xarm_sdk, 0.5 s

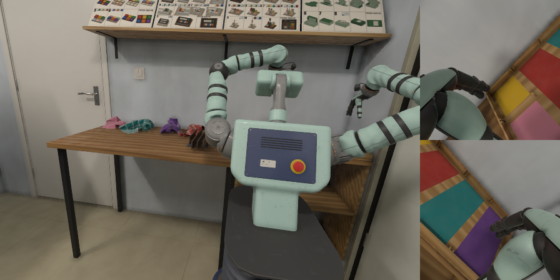R 411 -396 1048, 0 0 -100, 100 0 0, 81, tips 13 -10 103, 18 89 104, 3 89 105. L 494 -19 1125, 0 0 -100, -100 0 0, 81, tips 13 10 103, 18 -89 104, 3 -90 105. Base. Camera -661 153 1158, 96 12 -27, 14 -99 6
right.set_servo_cartesian([411.3, -395.8, 1047.6, -179.9, -0.1, 89.9])
right.set_gripper_position(850)
right.move_thumb(12.6, -10.2, 103.3)
right.move_index(17.8, 89.0, 104.3)
right.move_middle(3.4, 89.4, 105.3)
left.set_servo_cartesian([494.2, -18.8, 1125.1, 179.9, 0.1, -90.0])
left.set_gripper_position(850)
left.move_thumb(12.7, 10.3, 103.3)
left.move_index(17.8, -89.0, 104.3)
left.move_middle(3.4, -89.5, 105.2)
base.move(0.0, 0.0, 0.0)

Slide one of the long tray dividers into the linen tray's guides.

right.set_servo_cartesian([411.6, -396.2, 1047.3, -179.9, -0.1, 89.9])
left.set_servo_cartesian([497.2, 16.4, 1100.4, 182.0, 2.7, -98.9])
left.set_gripper_position(799)
left.move_thumb(12.8, -0.6, 105.8)
left.move_index(17.8, -84.9, 105.7)
left.move_middle(3.4, -86.2, 105.2)
